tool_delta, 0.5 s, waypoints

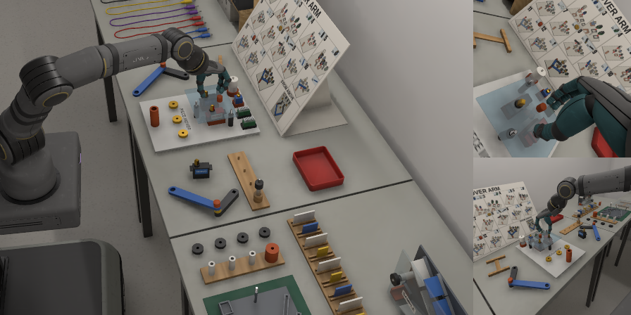R -26 1040 1281, -1 100 0, 84 1 54, 37, tips 13 15 105, 18 64 106, 4 64 105. Camera 1134, 3 71 71, 100 -4 0

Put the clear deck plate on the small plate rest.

R505526504499500527501t500500500i500500500m500500500
